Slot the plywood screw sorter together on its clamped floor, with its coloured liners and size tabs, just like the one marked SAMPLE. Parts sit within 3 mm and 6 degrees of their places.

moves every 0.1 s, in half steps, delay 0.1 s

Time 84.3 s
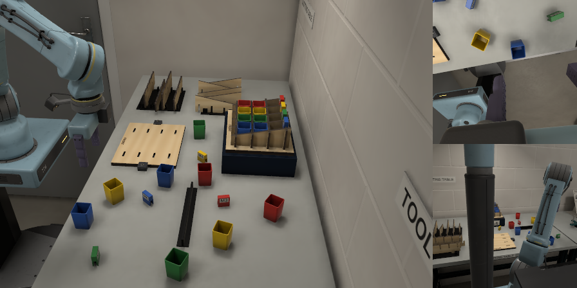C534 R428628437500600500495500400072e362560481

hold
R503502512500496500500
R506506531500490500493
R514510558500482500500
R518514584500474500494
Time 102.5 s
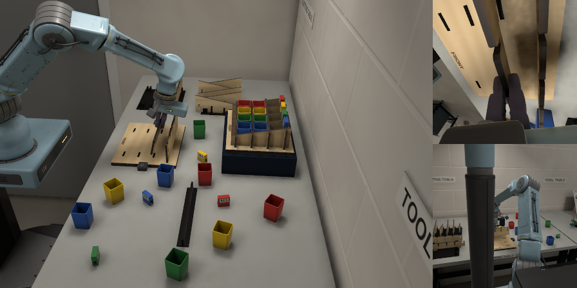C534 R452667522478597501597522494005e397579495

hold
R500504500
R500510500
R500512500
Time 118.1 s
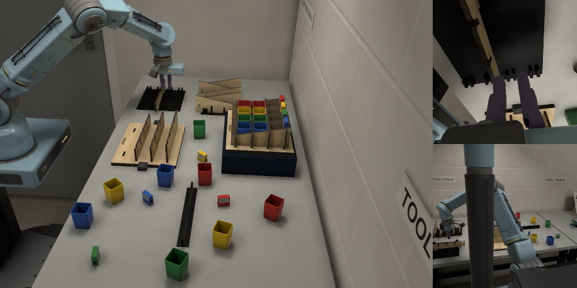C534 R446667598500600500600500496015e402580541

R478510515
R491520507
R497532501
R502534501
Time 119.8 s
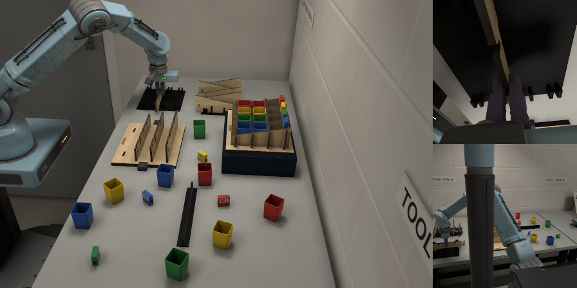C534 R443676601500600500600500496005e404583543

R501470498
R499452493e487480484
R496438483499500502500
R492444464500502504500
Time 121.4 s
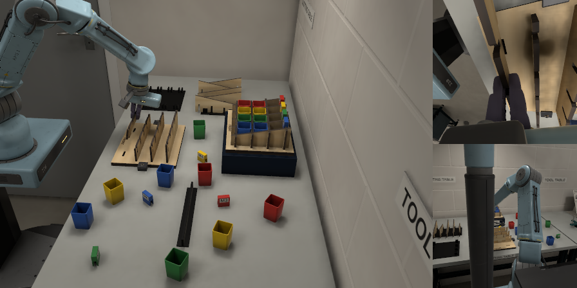C534 R429667531480598501598520494005e384566498

R491530461
R496524483499500502500
R500510496
R501502498
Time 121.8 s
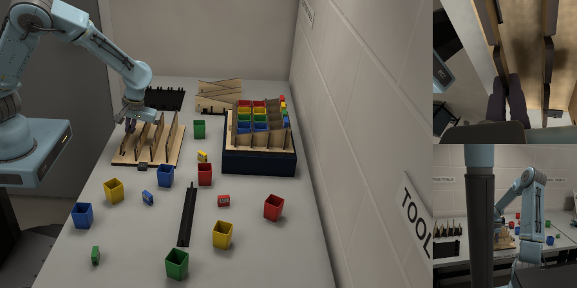C534 R427672524477597501597523494005e386568495

R500500500
hold
R502502501
R502508501
R501512498
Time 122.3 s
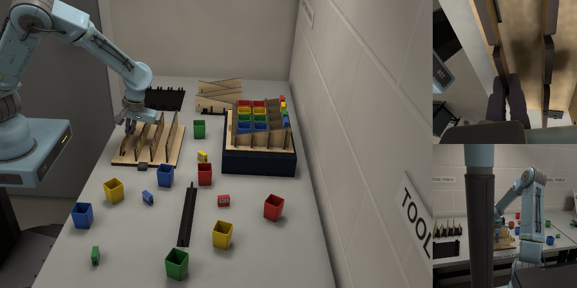C534 R427673524478597501597522494005e386568495

R500510500
R502508501
R504508500
R507508499
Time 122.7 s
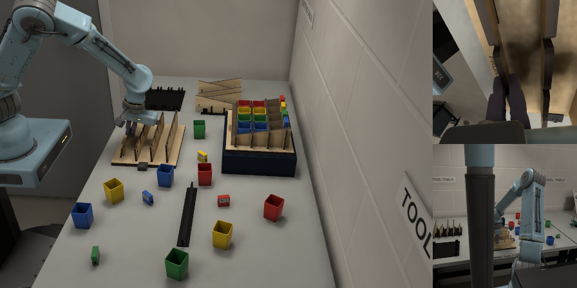C534 R428674524477597501597523494005e387569494

R509508499
R508506501500500496500
R506508501500500489500
R502510501500500480500
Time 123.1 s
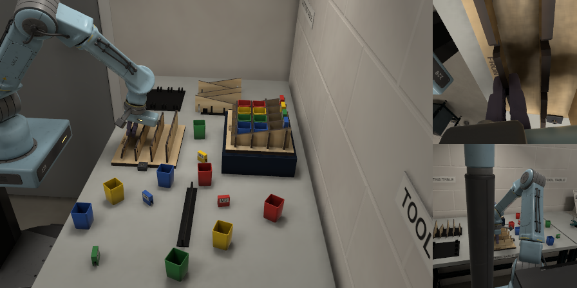C534 R428675523477597501597523494005e387569495

R499510502500500476500
R497512501500500476500
R496512500499500478500
R497512501499500482500
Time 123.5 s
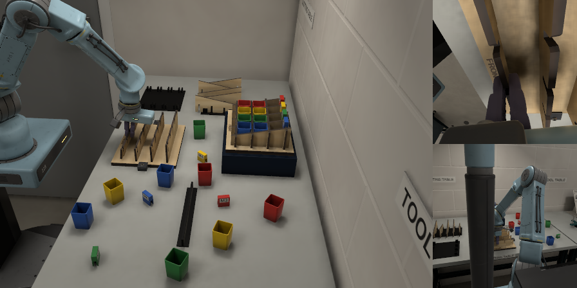C534 R427676524493600500600507494005e382565497

R497510501500500489500
R497506501500500496500
hold
hold
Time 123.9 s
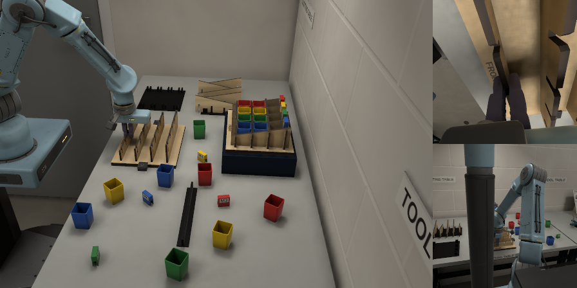C534 R426677524501600500600499494005e381563498

R500500500500500500500
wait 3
R500500500500500500510
R500500500500500500509
hold
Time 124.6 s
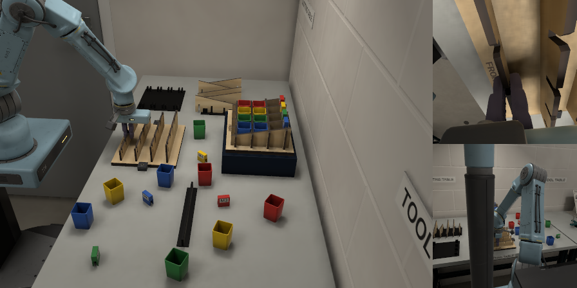C534 R426677524501600500600499494015e381563498

hold
hold
R497488501
R496472500
R501452503500504500500
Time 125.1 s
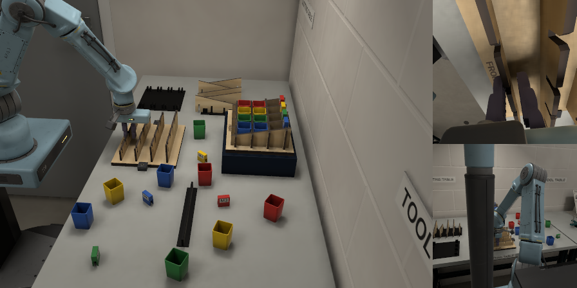C534 R426675524500600500600500494015e378562499

R510436507500510500500
R528436516502524501500
R545450526502538501500
R569470541504556500500
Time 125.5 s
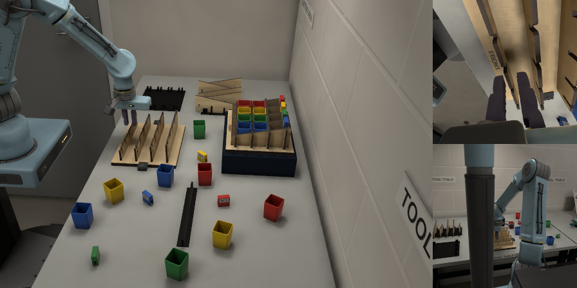C534 R430662526501600500598500481015e374558502

R586482552504572500500
R599490558503582499500
R604492562502586496500
R602490561502586494500
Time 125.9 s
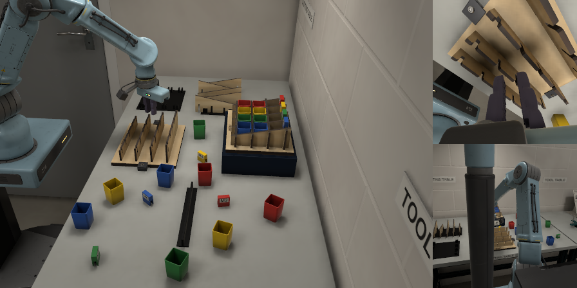C534 R449658538502600502574500432015e386565511

R605490560502586494500
R598492555502582494500
R585494550500572496500e551546553
R565494537500556496500
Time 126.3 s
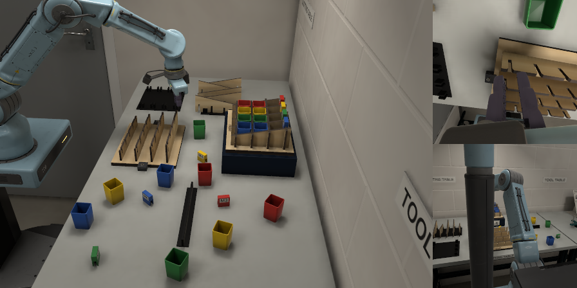C534 R470656550507600501520500402015e399574524

R544498523501536498500
R521496511501518498500
R508500506
hold
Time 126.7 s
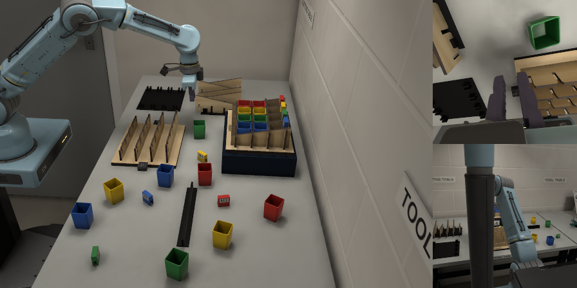C534 R479655555508600499496500400015e402578528

hold
R501500498500500500500
B500506500
R500500500 B500517500
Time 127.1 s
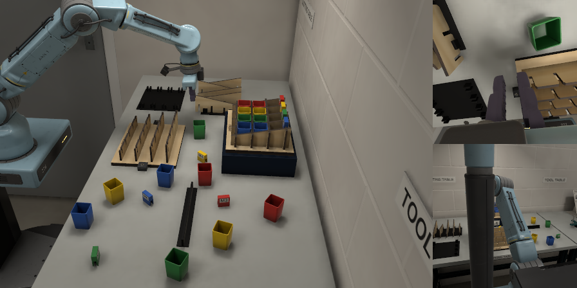C534 R479655555509600500496500400015e403578528

B500532500
B500544500
B501553501
B501557501
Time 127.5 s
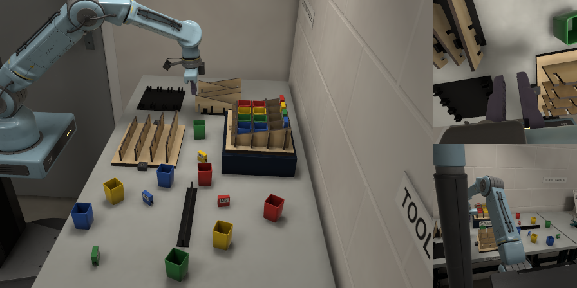C534 R480655573509600500496500400015e404578546

R500500500 B500557500
B500554500
B501546500
B501535501
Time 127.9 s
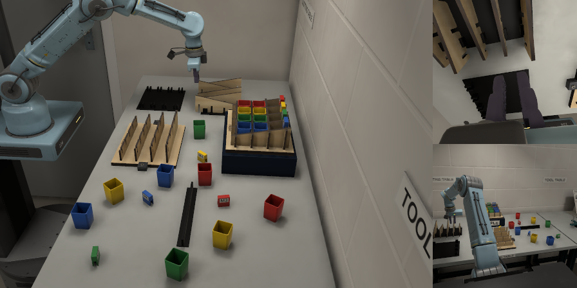C534 R481655597509600499496500400015e405578570

B500522501
hold
hold
hold
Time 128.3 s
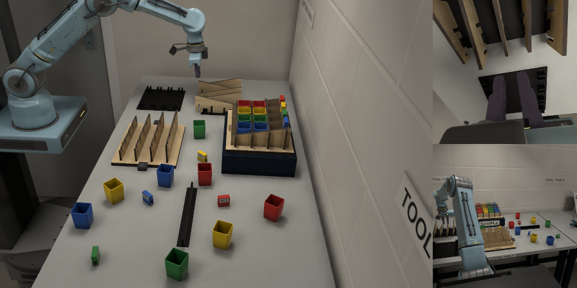C534 R481655603509600499496500400015e405578575

hold
hold
hold
R509506504
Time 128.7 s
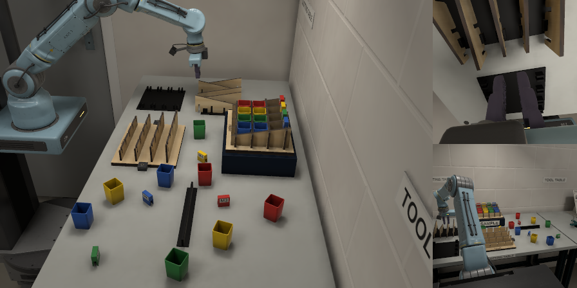C534 R481655603509600500496500400015e405578575

R519510511
R535516520
R545520526500502500500
R555524530
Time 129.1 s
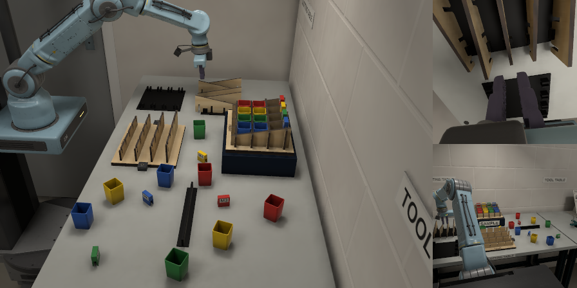C534 R488658607508600499496500400015e411585579

R558524532500502500500
R555526530
R550528526
R540530519
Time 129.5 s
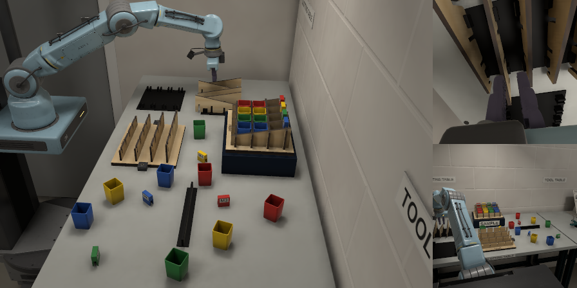C534 R500664613508600499495500400015e420602586

R527530514501502498500
R512532507
R504534502
R499534497
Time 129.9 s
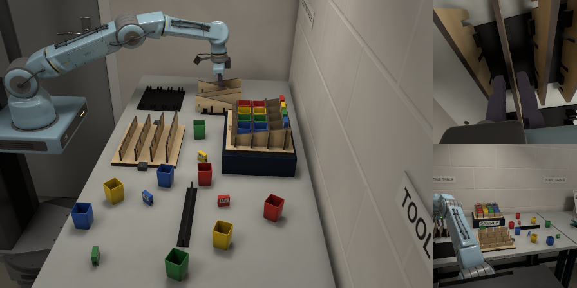C534 R503671615509600499494500400015e423609589

R500530496
R500520496
R500510496
hold
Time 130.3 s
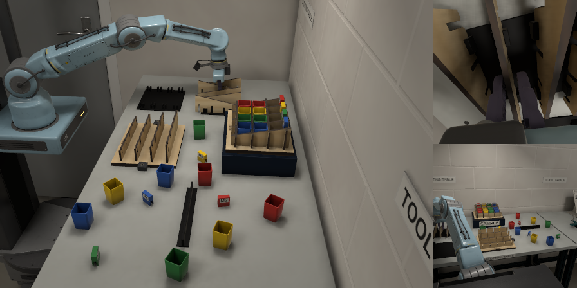C534 R503676614509600500494500400015e423610588

R500500500
hold
hold
R500500500500500500485
hold
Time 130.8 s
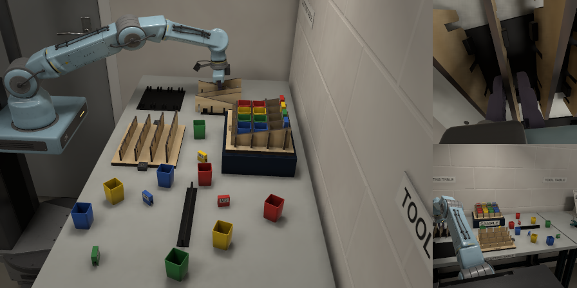C534 R503676614509600500494500400014e423610588

hold
R500500500
hold
hold
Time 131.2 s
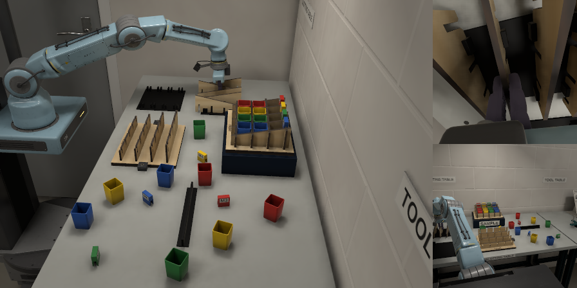C534 R503676614509600499494500400005e423610588

R499498502
R499482502
R499460502
R499432497500504500500
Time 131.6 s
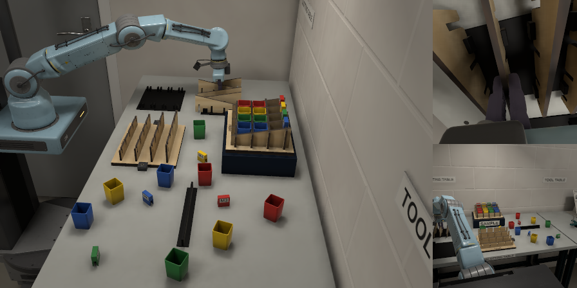C534 R503672614509600499494500400005e423609588

R494416493500510500500
R485420480500524500500
R475442472500538500500
R468466462500550500500
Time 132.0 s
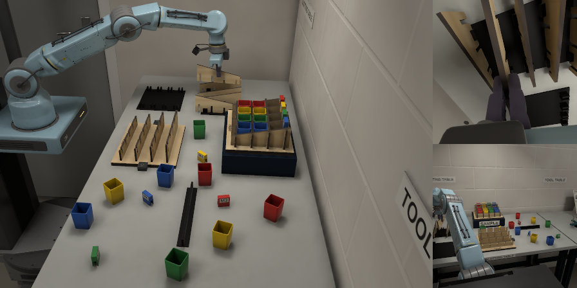C534 R500656610509600498477500403005e418599587

R463482456500558500500
R457492444499570502500e467442470
R449498437499580502500
R443500434500586500500
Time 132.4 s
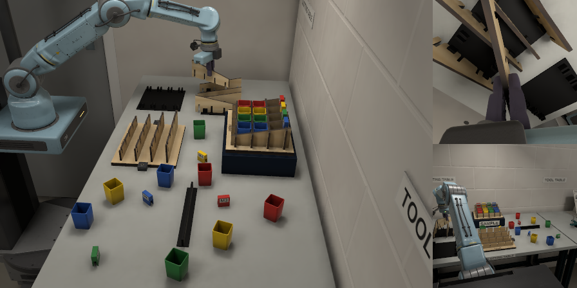C534 R491654598506600494432500427005e411586581

R442498433500590500500
R442498432499592502500
R444498432499590502500
R442498433500588500500
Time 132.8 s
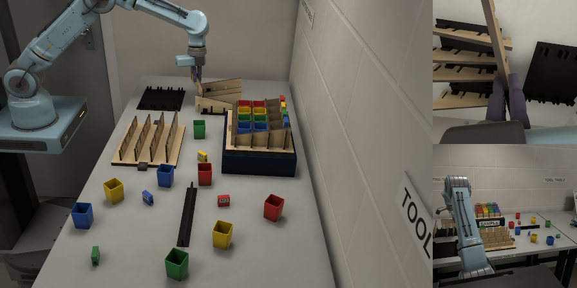C534 R478654583501600491401500487005e402575578

R442498433500590500500
R442498433500592500500
R443500434500590500500
R442500433500590500500
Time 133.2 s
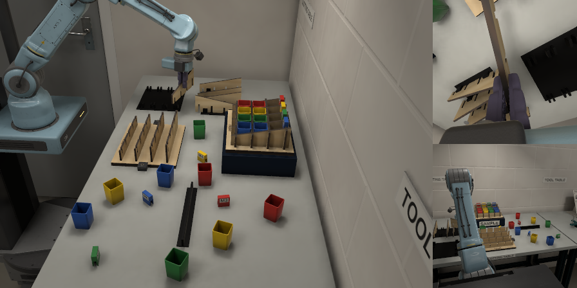C534 R465654569496600493415500553005e394568576

R443498434500588500500e472478484
R443498434499590502500e473480482
R445498435500588500500
R452500444500578500500
